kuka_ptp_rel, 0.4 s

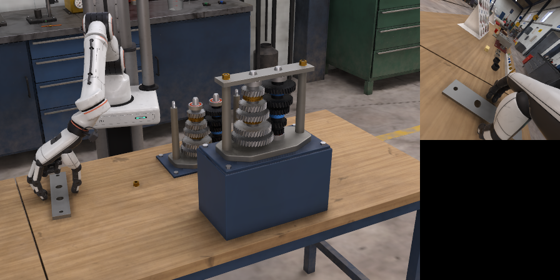R joints 3 48 67 -62 75 77, 778 -169 821, 0 0 -100, 13 -99 0, 70, tips 21 21 176, 34 112 178, 9 112 178, -14 57 94, -30 56 84. Torso joints 425. Base. Camera 2315 79 1676, -90 13 -43, 16 99 -2

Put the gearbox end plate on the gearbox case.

GRIP(41.3)
SET_thumb({thumb_x 0.0, thumb_y 14.0, thumb_z 0.1})
SET_index({index_x 0.1, index_y -16.9, index_z 0.1})
SET_middle({middle_x 0.0, middle_y -16.2, middle_z -0.3})
